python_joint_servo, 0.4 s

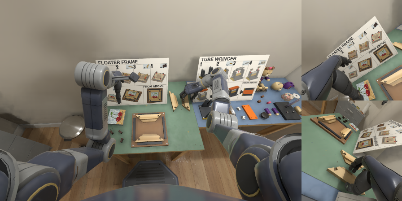R joints 22 47 -4 36 40 -96 -109, 541 -272 39, -1 4 -100, 4 100 4, 38, tips 15 20 124, 24 73 125, 6 73 125, -10 40 66, -21 39 60. L joints -11 30 -6 121 -8 -115 12, 448 120 275, 0 0 -100, -100 0 0, 96, tips 15 12 123, 21 -106 124, 4 -106 125, -13 -107 122, -28 -104 102. Torso joints 662. Base. Camera 104 -4 710, 54 -3 -84, -5 -100 0
right.servo_j([0.392, 0.816, -0.064, 0.626, 0.692, -1.672, -1.898])
right.gripper.move(0.038)
right.move_thumb(0.015, 0.020, 0.124)
right.move_index(0.024, 0.073, 0.125)
right.move_middle(0.006, 0.073, 0.125)
right.move_ring(-0.010, 0.040, 0.066)
right.move_little(-0.021, 0.039, 0.060)
left.servo_j([-0.193, 0.524, -0.109, 2.106, -0.141, -2.002, 0.205])
left.gripper.move(0.096)
left.move_thumb(0.015, 0.012, 0.123)
left.move_index(0.021, -0.106, 0.124)
left.move_middle(0.004, -0.106, 0.125)
left.move_ring(-0.013, -0.107, 0.122)
left.move_little(-0.028, -0.104, 0.102)
torso.move(0.662)
base.move(0.000, 0.000, 0.000)

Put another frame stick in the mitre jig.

right.servo_j([0.395, 0.809, -0.060, 0.622, 0.698, -1.662, -1.913])
